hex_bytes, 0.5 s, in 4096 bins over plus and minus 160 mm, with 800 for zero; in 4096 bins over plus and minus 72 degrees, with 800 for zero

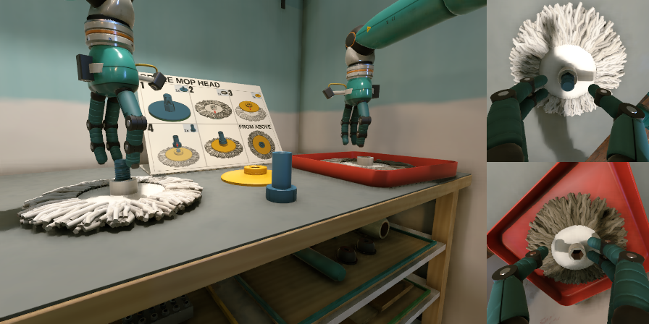R 283 28 597, 0 100 0, 13 0 99, 59, tips 0 -39 145, 12 38 147, -12 38 146. L -184 39 348, 0 100 0, 77 0 -64, 62, tips 0 40 145, 12 -39 147, -12 -39 146. Base. Camera 112, 0 14 99, 100 0 0

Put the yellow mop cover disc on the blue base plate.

B2C6998077F97F875383A8008008008008008008008008007EE7FC72C7E892685C6D28008308008007D18008007D2800800800800
